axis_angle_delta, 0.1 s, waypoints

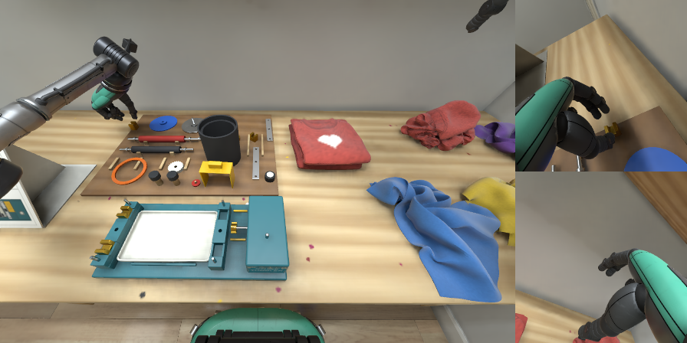R 571 -326 352, 50 -9 -86, 85 -14 50, 86, tips 15 -4 125, 24 97 126, 6 97 126, -10 40 66, -21 39 59. L 709 434 63, 24 5 -97, 3 -100 -4, 28, tips 15 -25 124, 24 -69 126, 7 -68 125, -10 -40 66, -21 -39 59. Base. Head 0 34. Camera 201 0 374, 65 0 -76, 0 -100 0

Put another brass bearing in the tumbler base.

right position: 0.1 0.0 0.0; rotation: 0.12 0.44 0.89 0.3; gripper: 8.7; thumb: 0.0 0.0 0.0; middle: 0.0 0.0 0.0; ring: 0.0 0.0 0.0; little: 0.1 0.0 -0.1
left position: 0.2 0.0 -2.0; rotation: 0.00 0.00 -1.00 1.3; gripper: 2.8; thumb: 0.0 0.0 0.0; index: 0.0 0.0 0.0; middle: 0.0 0.0 0.0; ring: 0.0 -0.1 0.0; little: 0.0 0.0 -0.1
base: 0.0 0.0 0.0
